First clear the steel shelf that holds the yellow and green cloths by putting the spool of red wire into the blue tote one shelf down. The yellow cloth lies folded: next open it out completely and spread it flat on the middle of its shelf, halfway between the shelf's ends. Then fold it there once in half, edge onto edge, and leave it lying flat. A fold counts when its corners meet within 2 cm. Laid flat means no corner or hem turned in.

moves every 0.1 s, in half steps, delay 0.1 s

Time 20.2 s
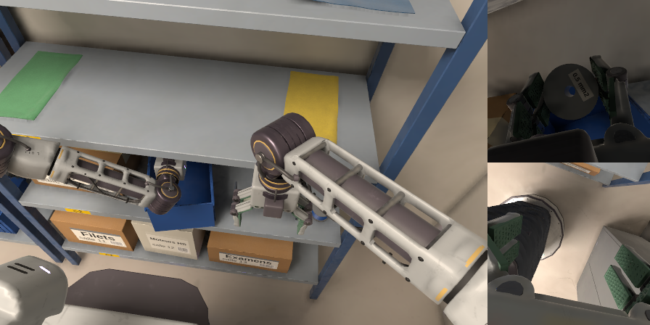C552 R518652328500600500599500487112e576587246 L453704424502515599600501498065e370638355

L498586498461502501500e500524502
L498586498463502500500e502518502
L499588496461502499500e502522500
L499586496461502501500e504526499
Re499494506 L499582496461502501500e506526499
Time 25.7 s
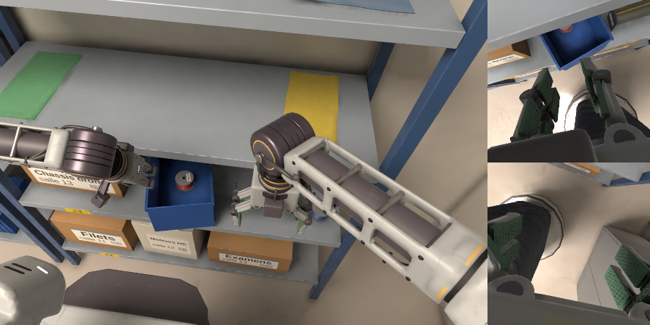C552 R518652328500600500599500487112e576586246 L443662361505590543599500488042e340613340

L481458485464500504500
L484468488473500502500
L490480492483500502500
L495490495
hold
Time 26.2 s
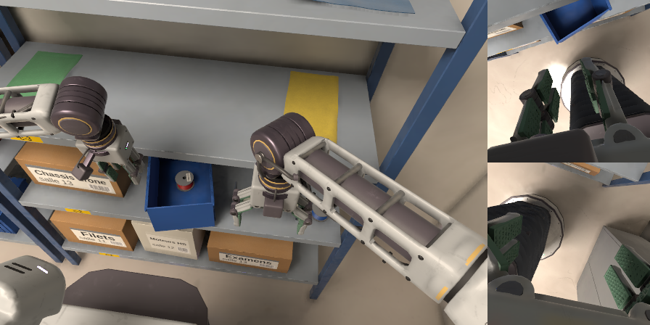C552 R518652328500600500599500487112e576586246 L439653358502598518599500488042e340613339

hold
hold
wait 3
R502496498
R504496499502502500500
R506494499
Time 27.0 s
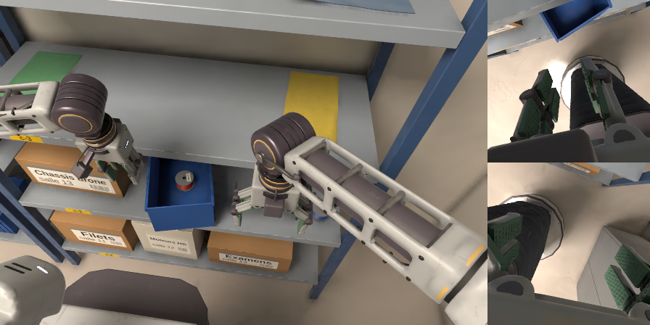C552 R518652328500600500599500487112e576586246 L439653358502599517599500487042e340613339

R507494497502504500500
R509492498502504502500
R511492498502504502500e502504492
R515492499502504502500e500502492
R515492499502506500500
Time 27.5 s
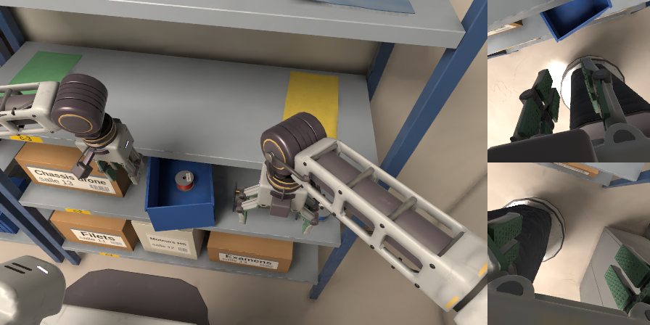C552 R521651328498600502599502484112e578588243 L439653358502599517599500487042e340613339

R516490500503506503500
R516490500503506503500
R519492498503506503500e505510487
R521492499503506503500e503508486
R521490499503506503500
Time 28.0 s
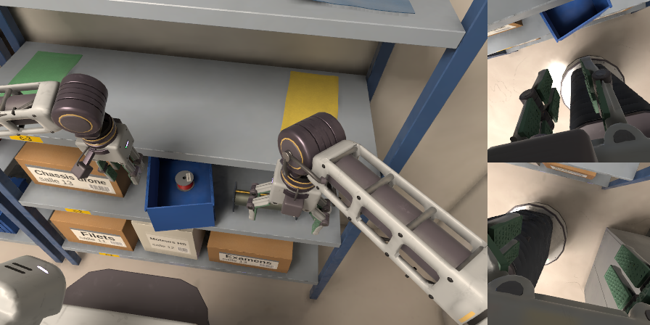C552 R526649329495600505598506479112e580591240 L440653358502599517599500487042e340613339

R521490499503508503500
R523492497503508505500
R523492497503508505500
R523492497503508505500e507518485
R523492497503508505500e505518485
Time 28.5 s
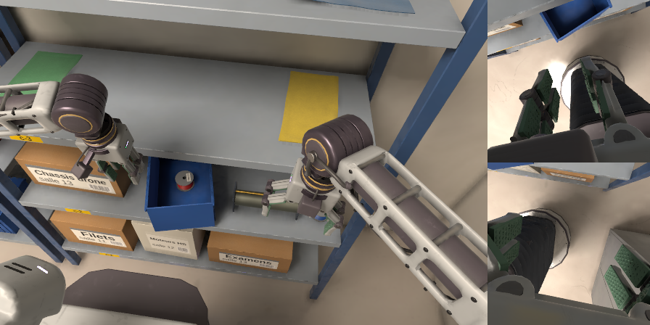C552 R532648329491599508595511472112e583597235 L440653358502599517599500487042e340613339

R523494497503506507500e509522486
R523496497503506507500e511526488
R523496497503506507500e512526490
R521498497503506507500e512530490
R519498498503506507500e512528492
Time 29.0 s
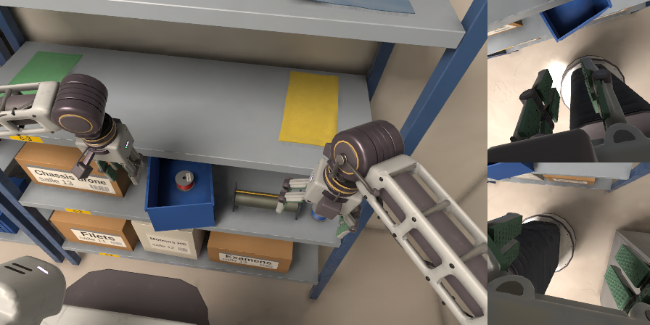C552 R539647329485598511593518467112e586604230 L440653358502599517599500487042e340613339

R517500498503506507500e513532495
R517500498503506507500e513534495
R516502500503504507500e515536499
R514504501501504506500e516538503
R512504501501502506500e515536507
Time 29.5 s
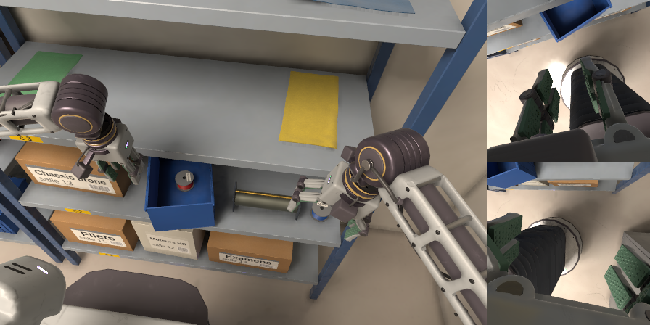C552 R544648329479597515589525463112e589613228 L440653358502599517599500487042e340613339

R510506500501502506500e515540507
R508506502503502507500e515542507
R505508505501500506500e515540514
R505506507501500506500e515538518
R503508507501498506500e514540522
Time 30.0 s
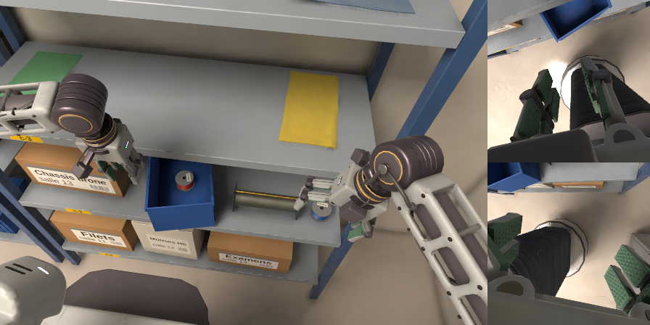C552 R547650330472595516587532462112e592623228 L440653358502599517599500487042e340613339

R499508506501498506500e512536521
R496508507499498506500e513536525
R493508511499498504500e512532529
R491508512499496504500e511532531
R491506512500496502500e510528529
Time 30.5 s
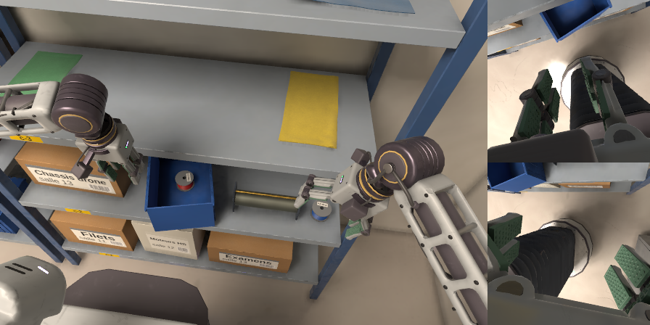C552 R547653333467593515586536464112e595632233 L440653358502599517599500487042e340613339

R491506512500494502500e509526533
R487506511500494502500e509524535
R485506513498494502500e506520536
R485504513498494500500e506514536
R485506513498494498500e508514539
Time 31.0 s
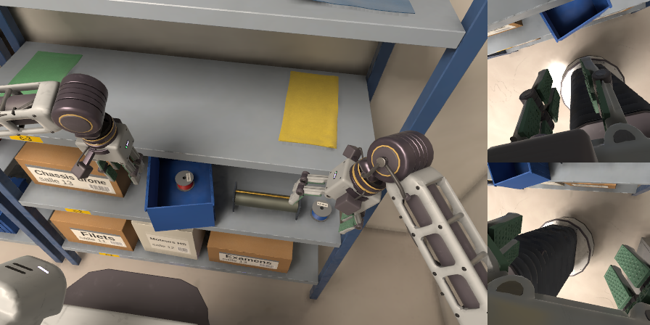C552 R545656337464593512587537468112e597638240 L440653358502599517599500487042e340613339

R484502515498494498500
R485502513498494498500
R485502513499494496500
R483502513499494496500e500504537
R483502513499492496500e500496537 Le502498500
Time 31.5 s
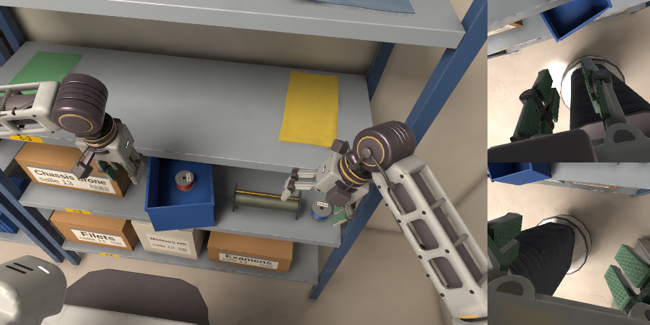C552 R541657341466594508590535472112e598641249 L440653358502599517599500487042e340613339

R485500513499494494500e496494534
R485498513498492491500e498494538
R482494516498492491500e496486544
R482496516498492489500e496486544 L498496500
R485498513498494489500e496488538
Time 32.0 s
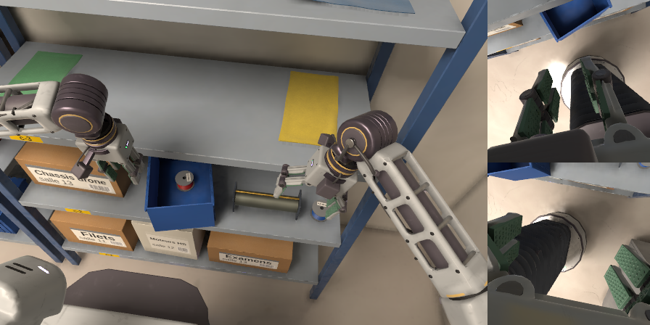C552 R538658345471596505593529477112e597639257 L440653358502599517599501487042e340612339

R488498508498496491500e496486528
R490494508498496491500e496484528
R492494508500496492500e494482525
R492496508500496492500e494484525
R492494508500496490500e494484525
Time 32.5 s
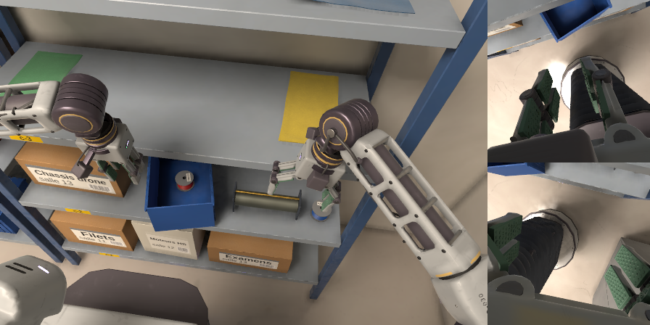C552 R535658348479598502596521480112e596636264 L440653358502599517599501487042e340612339

R492494506498498489500e494484525
R495494505498498489500e493480523
R497494505500498492500
R497494505500498492500
R497494505500498492500e495482515
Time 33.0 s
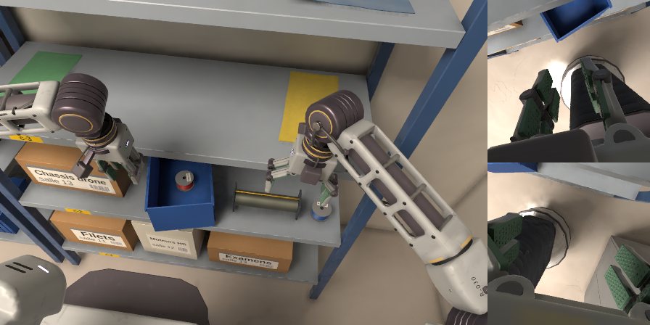C552 R534657350487599501598513483112e595631269 L440653358502599517599500487042e340612339

R497492503500498492500
R497492503500500492500
R500494502500500492500e493482513
R500494502500500492500
R500492502
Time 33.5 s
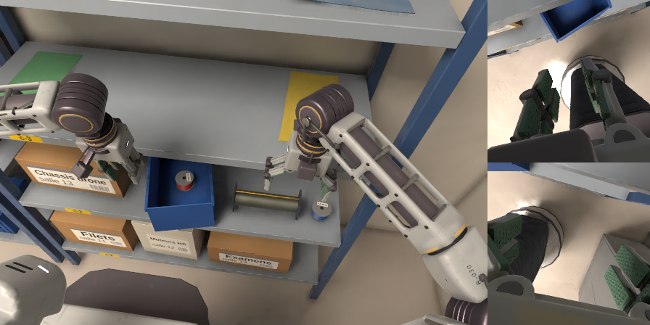C552 R535656351494600500598506483112e594628272 L440653358502599517599500487042e340612339

R498494502501500494500
R500494502501498494500e497488505
Re494484507
R500494500499500496500
hold
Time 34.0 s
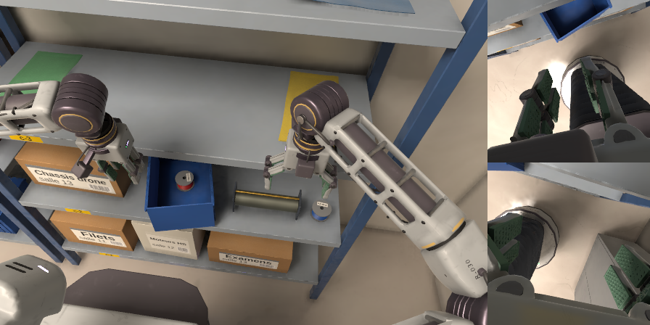C552 R535655352498600500599502484112e593625273 L440653358502599517599500487042e340612339

R498496500
hold
hold
R498496498500500498500
hold
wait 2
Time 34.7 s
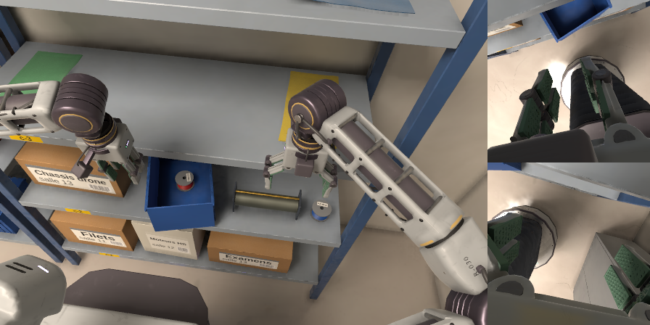C552 R535655352500600500599500484112e593624274 L440653358502599517599500487042e340612339

hold
hold
R497494497
R495494497
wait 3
R502498509
R507498524
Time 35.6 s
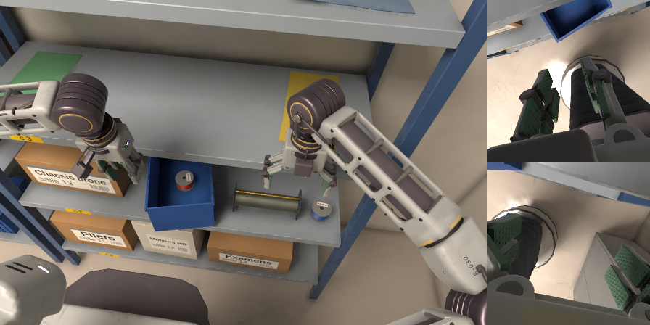C552 R534655352500600500599500484112e592624274 L440653358502599517599500487042e340612339

R512498546
R517498563500500500492e483482539
R521500581e476478550
R524500594502502498486e472482559
R526500602e466484568
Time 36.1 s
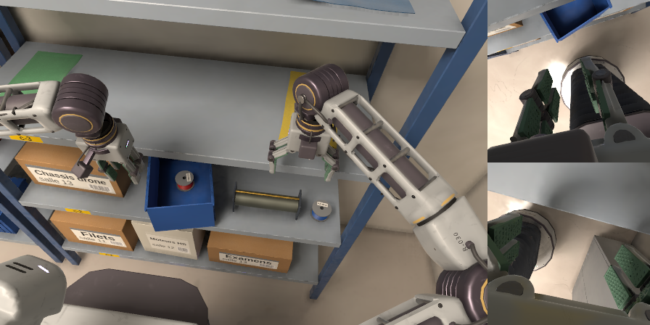C552 R538655365500600499599500484112e589621282 L440653358502599517599501487042e340612339

R528500603502502498479e462486569
R528500603e455486574
R527500600502500498489
R523498589
R520498574
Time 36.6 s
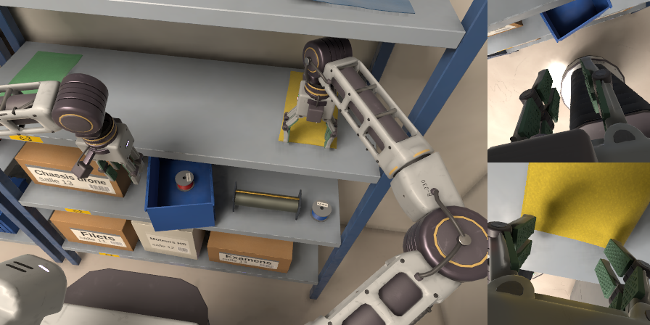C552 R545656392500600499598500483087e579617299 L440653358502599517599501487042e340612339

R514498554504502499500
R509498535
R503496515
R500496502502500498497
R498496498
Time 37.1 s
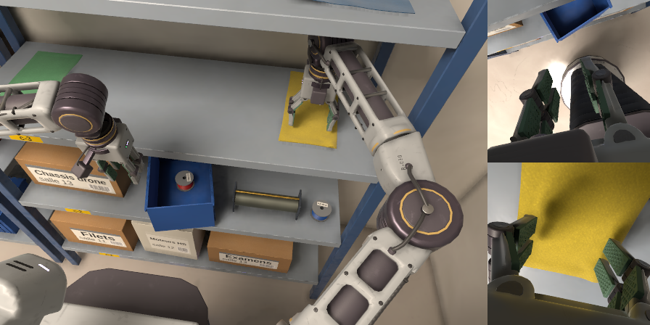C552 R549657406499600500598500482087e572617308 L439653358502599517599500487042e340612339

hold
hold
hold
R497508495
R496518491
R496524491
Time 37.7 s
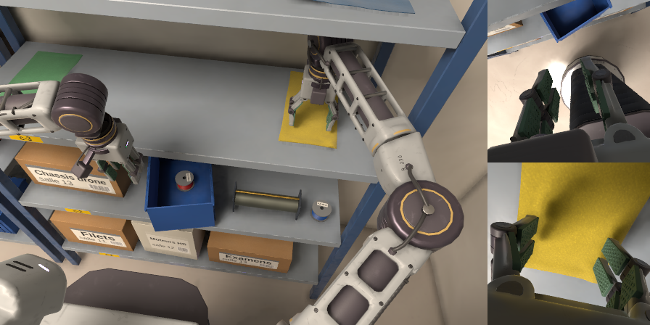C552 R549657406500600500598500482084e572617308 L439653358502599517599500487042e340612339

R497522493
R499518496
R498514498498500500500
R498514498
hold
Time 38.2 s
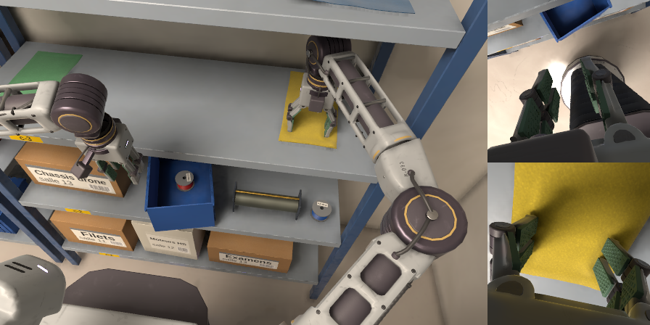C552 R548662405499600501598501482085e574619307 L439653358502599517599500487042e340612339

hold
R500514498500500500496
R500514498500500500509
hold
L498498500500502500500
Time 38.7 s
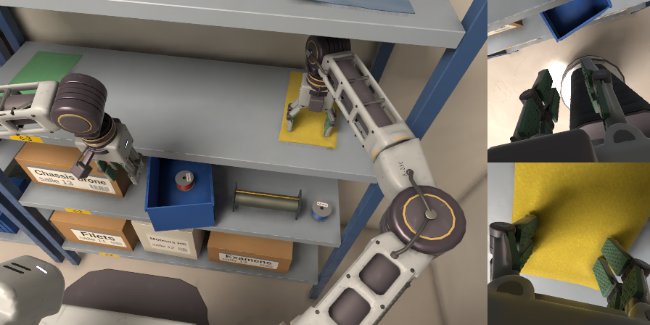C552 R548662405500600501598501482085e574619307 L439653358502599517599500487042e340612339

R495512497498504498500 L496498499498504500500
R491510494498510498500 L492498500498508500500
R481508492500518500500 L485498503498516502500
R474506490500526500500e496492501 L477498503497524503500
R464504488500532500500e495494503 L470498504497530503500
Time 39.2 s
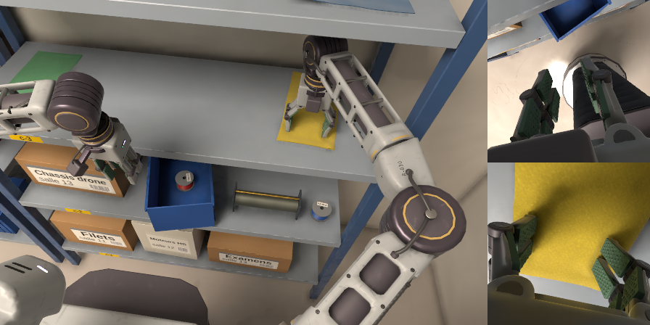C552 R547662404500600500597500475087e574619307 L438653358503599516598500481042e338614339

R458502485500536502500e495494505 L466496505497534503500
R456500484500540502500 L464496506497538503500
R453500483500540500500 L464498506497538505500
R450500485500540500500 L464498504495536505500
R446500484500540500500 L464498504495538505500
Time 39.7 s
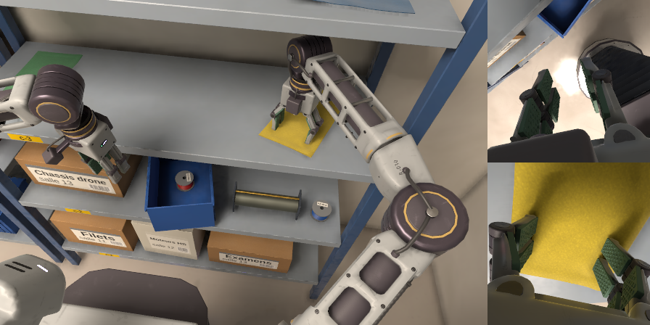C552 R537661401500600500584500446086e573617307 L429653360504599512588502452042e331618336

R442500485500540500500 L464496506495538503500e477510485
R436500484500540500500 L464498506497538503497
R432500485500540500497 L464498504497536505500
R425500485500540500490 L464498504497536505500
R421500486498538500500e470486524 L466498505495538505500
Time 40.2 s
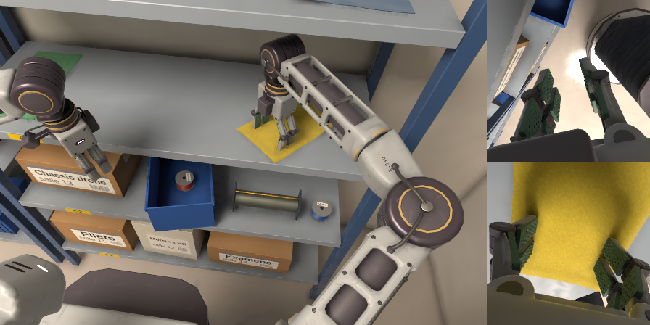C552 R522661397500600501560500420085e570615309 L420653361504600506566502425039e325622332

R417504487498536502507e465484527 L466498507495538505500
R414506491500534500500 L466496507497536503500
R413506493500532500500 L466498505497534503500
R411502494500528500500 L469498503497532503500
R413500497500526500500 L474498505497528503500
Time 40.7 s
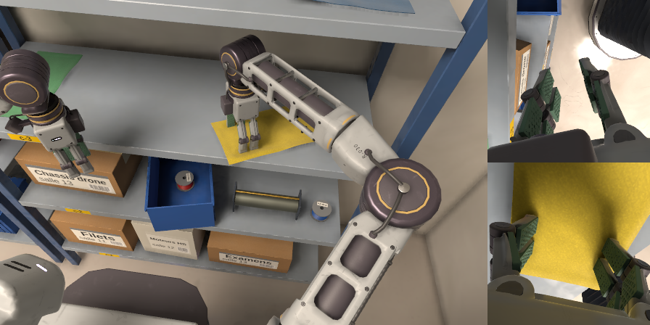C552 R501661395500600500531500405085e562611315 L411653363502600502538501407039e320625329

R412500499500524500500 L483496502497520503500
R412502501500522500500e439488534 L490496500498514502500
R413502503500520500500e438488529 L496498499500506502500
R411500503500518500500
R413500505502516500500
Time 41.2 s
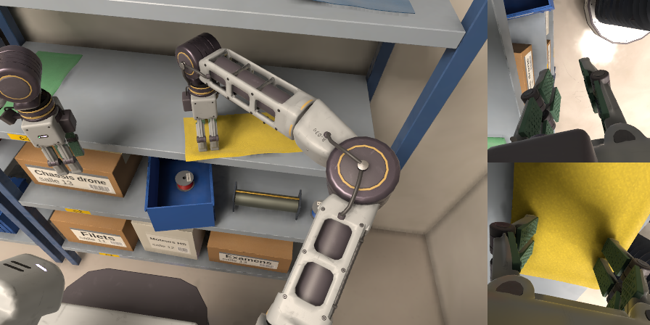C552 R479661395501600500511500401085e548607322 L407653364500600499522499402039e319626327

R414502507502516500500
R423500507500512502500
R433500506500510502500
R452500504502506500500
R469500499502504500500
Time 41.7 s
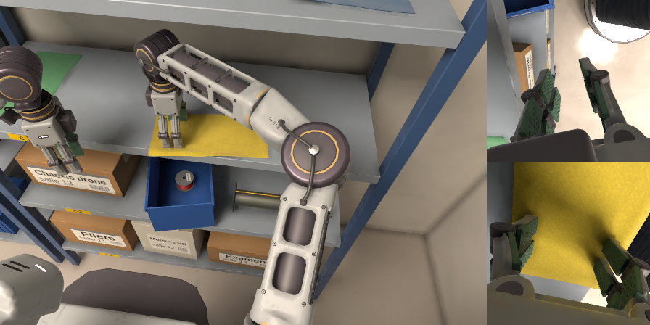C552 R458661397500600499498499400085e532607329 L407653364500600499522499402039e319626328

R486500499
hold
hold
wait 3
L505496497
hold
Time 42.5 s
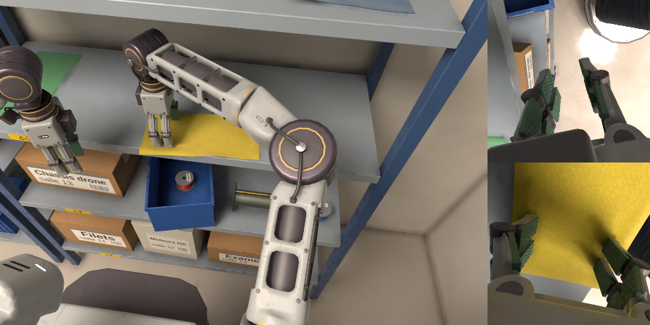C552 R454661398500600500496500400085e529607330 L407653364500600499522499402039e319626328

hold
hold
R500494498 L505498503
R502486498500500500497 L510498508
R512474501 L521500523500502500500
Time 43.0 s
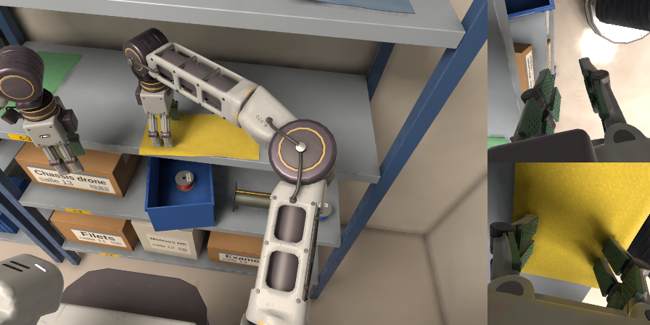C552 R454661398500600500496500400085e529607330 L408653365500600499522499402039e320626328

R528468504502500500491 L535498537500504500500
R553470510 L549500554500508500500e550490542
R576480517500500500490 L559500566502510500500e561488547
R591486523500500500500e538500486 L565500576504512501500e569490548
R597492524502500500490 L568502579504512499500e575494548
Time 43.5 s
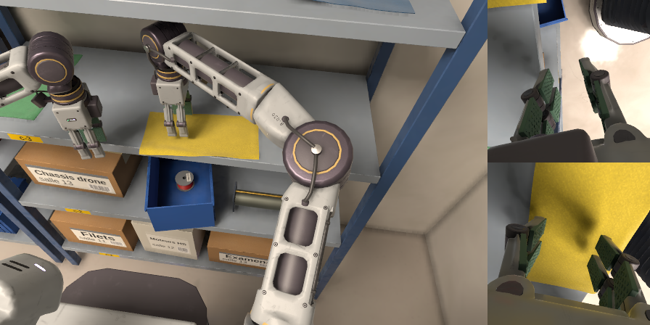C552 R466655401500600500496500400066e534606328 L418653378499600499516499401039e330624337

R600490522 L568502581502512498500e578494544
R600492522502500498489 L568500581502514498500
R599492524 L570500581504514499500
R599492524500500498491 L568502581504514499500
R593492523 L565502578504512499500
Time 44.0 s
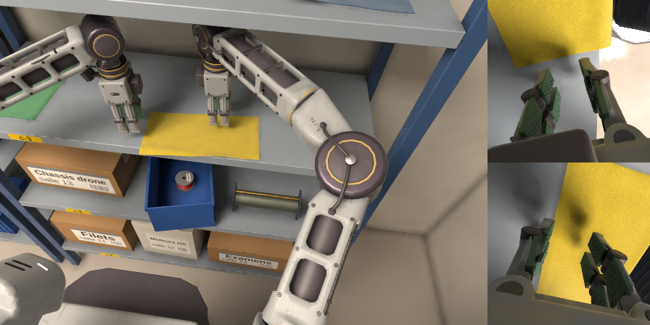C552 R492654408500600502496502400046e546607323 L436654400500600500505500400039e350622348

R584492519502500500496 L558500568504512499500
R564494514 L544500553504510499500
R541494507 L527498533e550494507
R516496502 L511496515
hold
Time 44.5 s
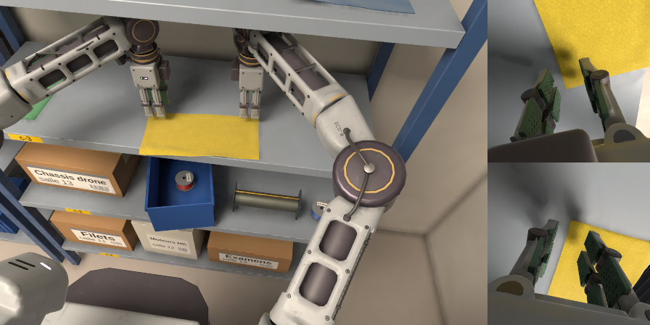C552 R509653413499600502496502400038e552609321 L447655415500600501497501400039e370622353

hold
hold
L500498498
hold
R497502497 L498502502500502500500
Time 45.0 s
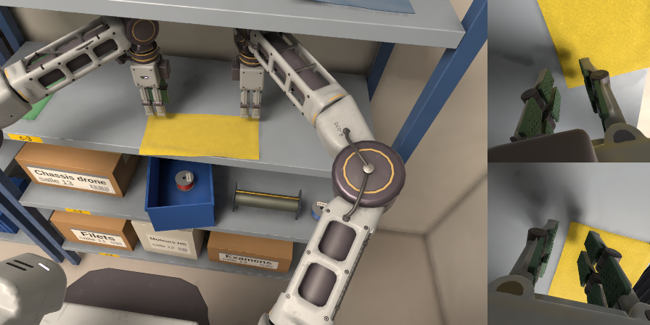C552 R509653413500600503496503400038e552609321 L447655415500600502497502400039e370621353

R493514496500502498500 L497510505502504500500
R493524496 L496520507502504500500
R495526497 L497524505500504500500
R497522497 L498520502
R497516497 L498514498
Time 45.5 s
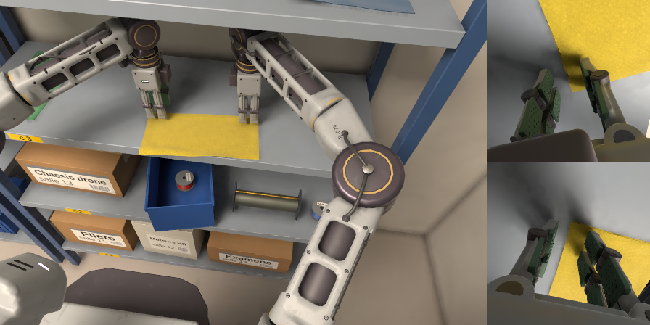C552 R508658413501600503495503400038e553610321 L447660417500600502494502400039e370623353

R499510496 L498508498502500498500
hold
hold
hold
R499502496500500500493 L499502496500500500492
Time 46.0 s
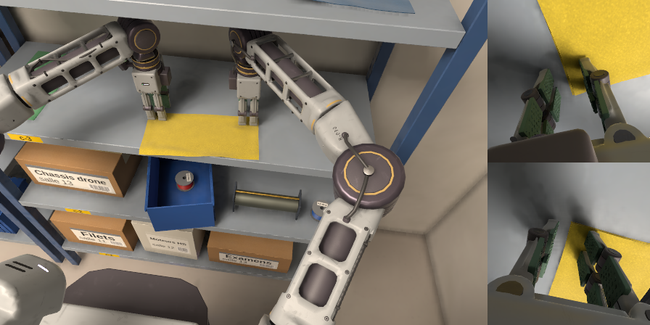C552 R508660413501600503495503400038e553611321 L447661416500600503494503400039e369624353

R499500494500500500485e495496503 L497502493500500500484
R498500491 L498502491
R498500491502500500486 L498502491500500500489
R498500489 L498502489
R498500489 L498500489
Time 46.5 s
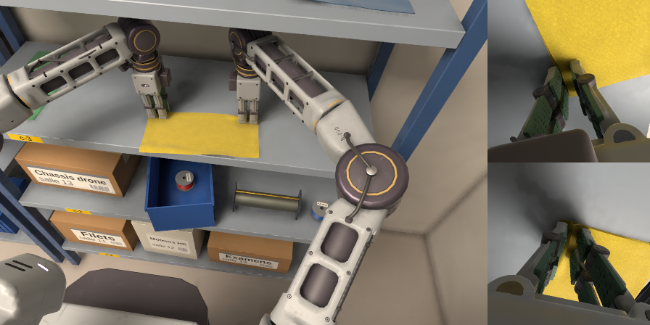C552 R507660411500600503495503400015e554610320 L447661415500600503493503400014e369624353

L497500493
hold
hold
R499498494500500500493 L499500494500500500494
R500498490500500500493 L498500491500500500493
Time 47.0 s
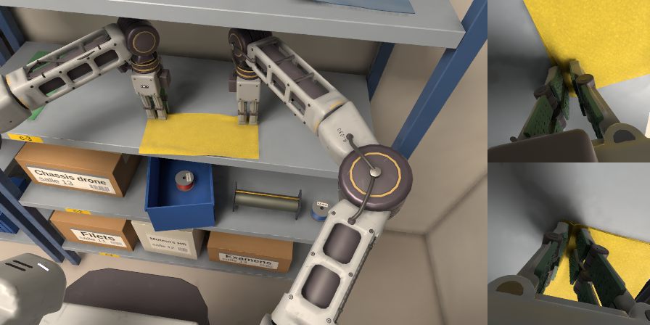C552 R507660410500600503495503400014e555610320 L447661414500600503493503400013e368624353

R500498490500500500495 L498500491500500498494
R498496491 L498498491
R497496493
R497496493 L497496493
R499492494 L497492493
